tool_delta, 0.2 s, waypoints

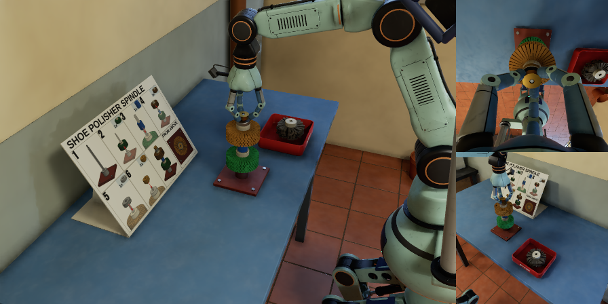R 43 584 1012, 0 100 0, 76 0 65, 25, tips 0 -21 147, 20 7 146, -15 13 145. Camera 815, 0 58 82, 100 0 0

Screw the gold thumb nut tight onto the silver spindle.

R501500499500500501504t500497500i502502500m497501500
